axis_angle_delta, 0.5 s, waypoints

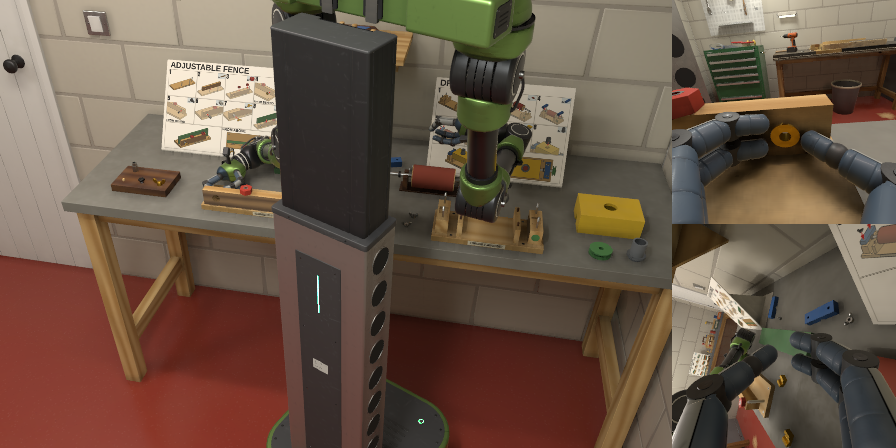R 510 83 195, 7 91 -40, 49 -38 -79, 11, tips 0 -15 145, 12 14 147, -12 14 146. L 61 548 45, -91 -41 -7, -39 90 -18, 26, tips 0 23 129, 12 -20 131, -12 -20 130. Base. Camera -1029 -667 1102, 65 47 -59, 58 -81 -1

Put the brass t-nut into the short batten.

right position: 0.0 0.0 0.0; gripper: 1.2; thumb: 0.0 0.1 0.0; index: 0.0 0.0 0.0; middle: 0.0 0.0 0.0
left position: 0.7 0.4 0.0; rotation: 0.00 -0.40 0.92 0.1; gripper: 2.1; thumb: 0.0 -0.2 0.0; index: 0.0 0.1 -0.1; middle: 0.0 0.1 -0.1
base: 0.0 0.0 0.0
